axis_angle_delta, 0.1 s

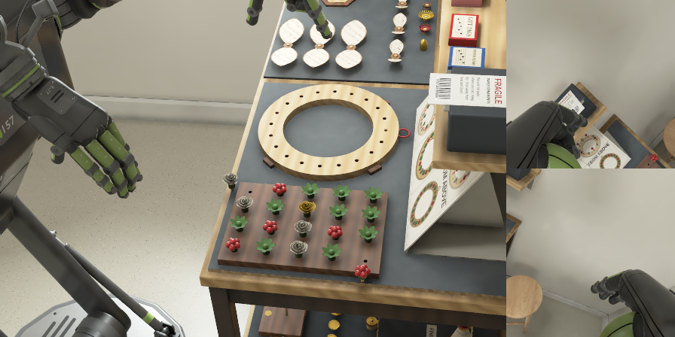R 446 -230 499, 0 0 -100, 100 0 0, 96, tips 15 -12 123, 21 106 124, 4 106 125, -13 107 122, -28 104 102. L 583 94 537, 0 0 -100, -100 0 0, 71, tips 15 12 123, 16 -105 124, 6 -43 75, -10 -39 70, -21 -38 62. Base. Camera 1036 -837 1217, -37 63 -68, 90 43 -9

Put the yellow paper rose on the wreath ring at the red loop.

right position: 0.0 0.0 0.0
left position: -0.2 0.5 -2.1; rotation: 0.02 -0.06 1.00 2.8; gripper: 5.4; thumb: 0.0 -1.3 0.1; index: -0.1 1.3 0.1; middle: 0.0 0.0 0.0; ring: 0.0 -0.1 -0.4; little: 0.1 0.0 -0.2
base: 0.0 0.0 0.0
